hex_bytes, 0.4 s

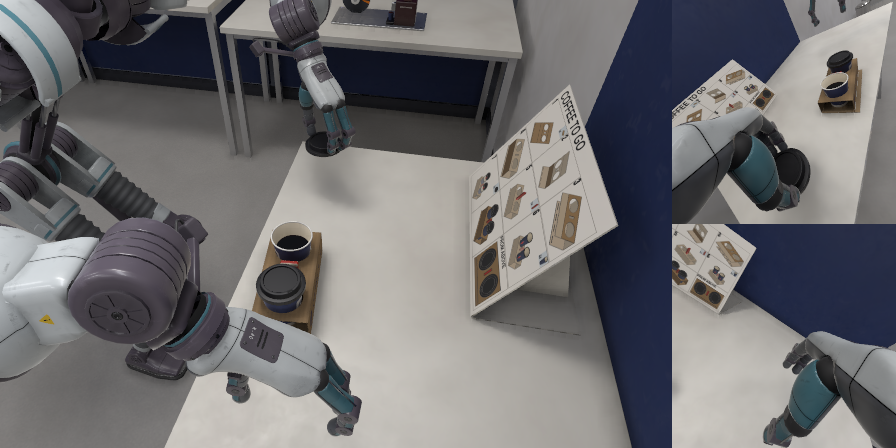R -54 536 258, 0 100 0, 98 0 -20, 98, tips 21 -1 153, 30 117 154, 5 117 155. L -28 588 897, 0 100 0, -63 0 78, 63, tips 22 -16 153, 30 -99 154, 5 -101 155. Camera 1521, 0 69 72, 100 0 0

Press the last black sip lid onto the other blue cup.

8007FF8008008008002C3800800800800800800800800800B4955E6B37FF7FC5D796E800800800800800800800800800
